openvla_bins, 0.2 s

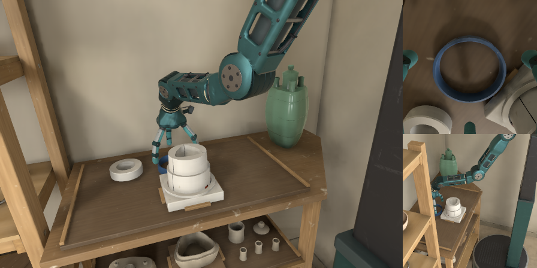R -90 55 868, 5 92 38, 33 34 -88, 145, tips 0 -81 153, 70 40 153, -70 40 152. Base. Camera 449, -5 -93 -38

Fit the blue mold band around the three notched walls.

128 143 134 128 128 128 245 128 131 128 127 127 128 130 127 127 128 128 128
